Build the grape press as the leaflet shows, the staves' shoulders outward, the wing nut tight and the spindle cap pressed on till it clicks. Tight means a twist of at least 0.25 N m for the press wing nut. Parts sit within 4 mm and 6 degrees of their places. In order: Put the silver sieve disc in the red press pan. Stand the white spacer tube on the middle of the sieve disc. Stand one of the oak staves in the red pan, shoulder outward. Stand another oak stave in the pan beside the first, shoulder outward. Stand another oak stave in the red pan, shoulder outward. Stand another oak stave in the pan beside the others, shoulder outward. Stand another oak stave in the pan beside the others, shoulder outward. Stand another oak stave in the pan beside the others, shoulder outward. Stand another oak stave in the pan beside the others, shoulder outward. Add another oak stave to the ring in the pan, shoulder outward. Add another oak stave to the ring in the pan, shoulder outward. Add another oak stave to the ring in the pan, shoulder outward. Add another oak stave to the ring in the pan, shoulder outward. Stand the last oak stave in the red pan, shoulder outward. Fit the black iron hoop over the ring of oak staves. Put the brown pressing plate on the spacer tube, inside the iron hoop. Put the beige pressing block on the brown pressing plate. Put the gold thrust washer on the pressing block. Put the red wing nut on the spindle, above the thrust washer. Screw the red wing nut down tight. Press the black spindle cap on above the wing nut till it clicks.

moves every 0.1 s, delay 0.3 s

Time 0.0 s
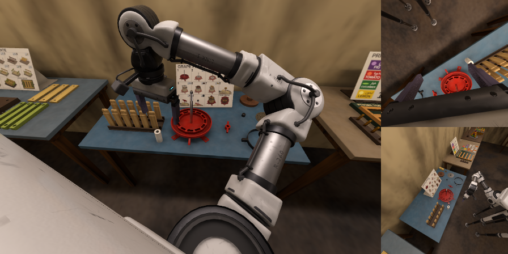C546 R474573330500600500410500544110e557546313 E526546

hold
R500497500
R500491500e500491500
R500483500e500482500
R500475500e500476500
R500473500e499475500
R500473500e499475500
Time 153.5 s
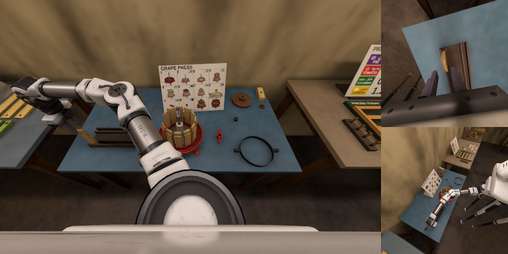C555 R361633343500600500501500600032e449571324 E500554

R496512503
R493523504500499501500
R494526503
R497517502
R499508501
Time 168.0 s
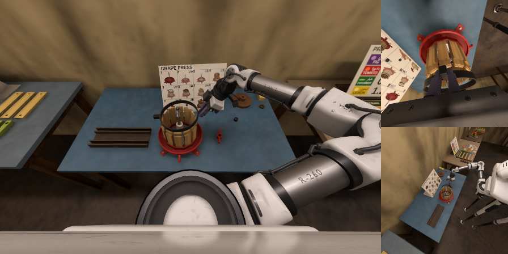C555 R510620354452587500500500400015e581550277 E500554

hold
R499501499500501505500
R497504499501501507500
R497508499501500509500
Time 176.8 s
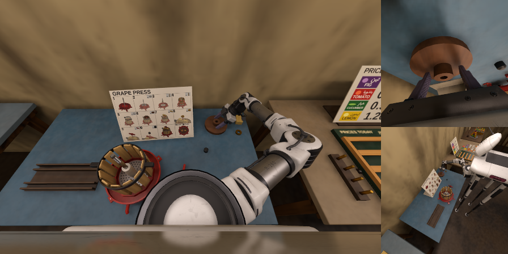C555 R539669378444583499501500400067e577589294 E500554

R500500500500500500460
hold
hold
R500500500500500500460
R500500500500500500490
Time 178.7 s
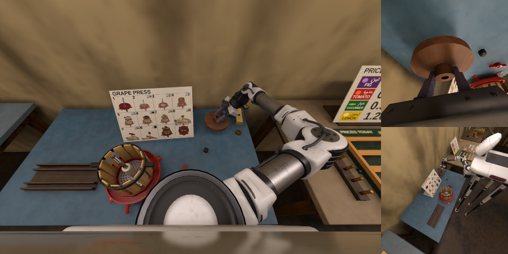C555 R534645369444583493514501401042e581574287 E500554

R463470442500485500500
R460471442499485501500
R458471444499484501500
R457469447499484501500
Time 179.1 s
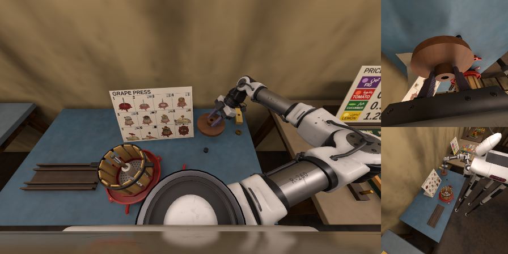C555 R523633351447583484530501405042e584566279 E500554

R453467451500484500500
R449467455500484501500e494484508
R444469459499484501500e491488521
R442472463499484501500e486487532
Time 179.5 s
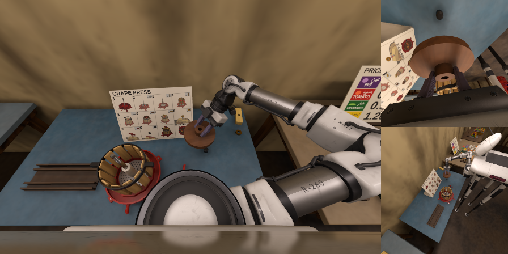C555 R506621329451583472550500413042e585557272 E500554

R441472469499485500500
R440471474500485501500
R438472479500486501500
R436474481500486501500e458496561
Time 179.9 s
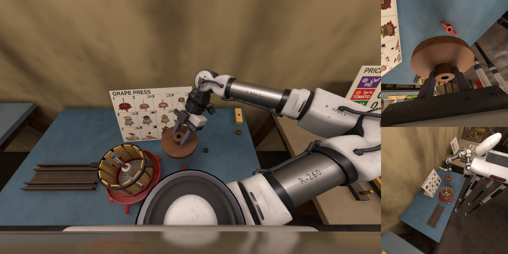C555 R481608312460583461569500428042e578549283 E500554

R436475482499487501500e452502562
R436477480499488501500e446498557
R436483481500491501500e441500552
R437491482500494501500e440504546
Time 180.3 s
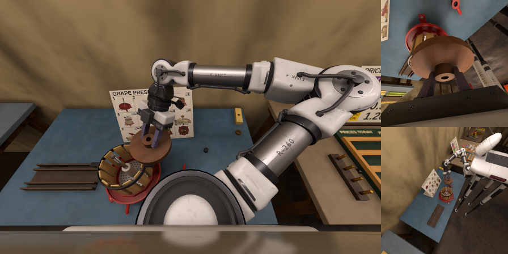C555 R460599304467583455581500441042e567544300 E500554

R451504487e452507533
R469513492
R486511496
R495505499
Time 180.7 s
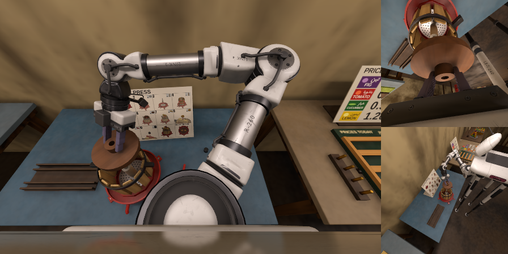C555 R435594297473583451587500451042e545545321 E500554

hold
hold
R500499500
R501502500
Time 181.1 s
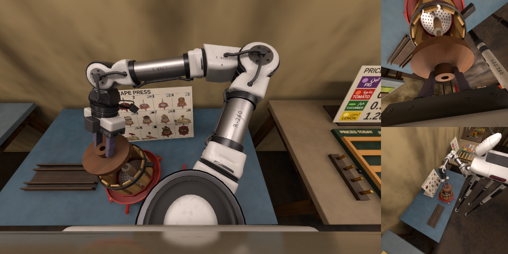C555 R430598295472582451587500450042e537546326 E500554

R501507501
R502512502
R501514501
R500517500
R500523500
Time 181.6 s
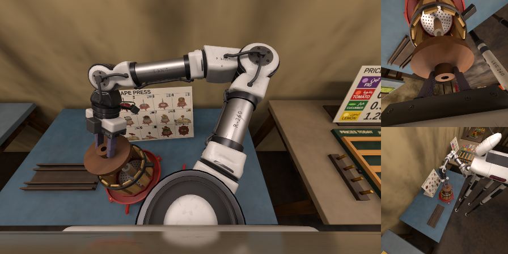C555 R430600296472582451587500450042e537547326 E500554

R500532500
R500541500
R500545499
R502544498501500500500e496520507
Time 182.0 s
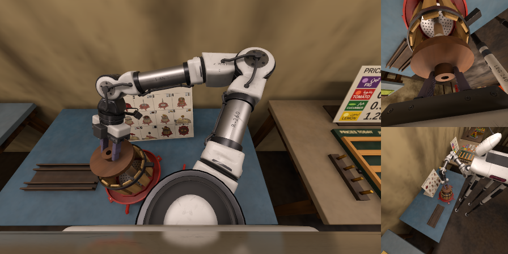C555 R430610296472582451587500450042e536550327 E500554

R502537499e497516505
R502527499
R501516499
R501506499
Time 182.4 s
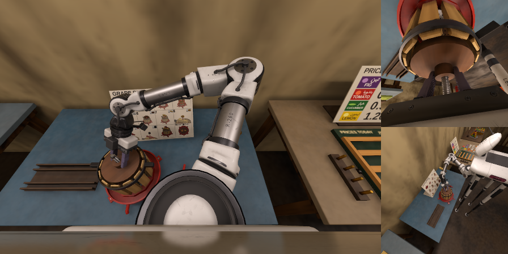C555 R430627295472583452587501450042e535557330 E500554

hold
hold
R501501499500499500526
hold
hold
